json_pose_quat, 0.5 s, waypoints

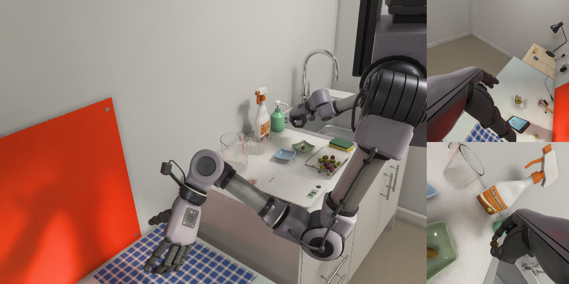R 358 -667 85, 0 -39 -92, 97 -21 9, 3, tips 14 34 124, 21 59 125, 5 44 64, -12 42 57, -28 40 52. L 504 412 267, 72 10 -69, 43 -84 32, 96, tips 15 12 123, 26 -105 124, 5 -106 125, -16 -106 122, -40 -102 103. Base. Camera 100 924 851, 36 -81 -47, -93 -37 -7
{"right": {"position": [0.358, -0.667, 0.085], "rotation": [0.155, 0.768, 0.610, -0.123], "gripper": 0.003, "thumb": [0.014, 0.034, 0.124], "index": [0.021, 0.059, 0.125], "middle": [0.005, 0.044, 0.064], "ring": [-0.012, 0.042, 0.057], "little": [-0.028, 0.040, 0.052]}, "left": {"position": [0.504, 0.412, 0.267], "rotation": [0.063, 0.877, 0.273, 0.389], "gripper": 0.096, "thumb": [0.015, 0.012, 0.123], "index": [0.026, -0.105, 0.124], "middle": [0.005, -0.106, 0.125], "ring": [-0.016, -0.106, 0.122], "little": [-0.040, -0.102, 0.103]}, "base": [0.000, 0.000, 0.000]}

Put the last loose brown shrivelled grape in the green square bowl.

{"right": {"position": [0.328, -0.574, 0.077], "rotation": [0.140, 0.794, 0.578, -0.125], "gripper": 0.000, "thumb": [0.016, 0.043, 0.121], "index": [0.020, 0.048, 0.122], "ring": [-0.012, 0.042, 0.056], "little": [-0.027, 0.040, 0.052]}, "left": {"rotation": [0.063, 0.877, 0.273, 0.390]}}
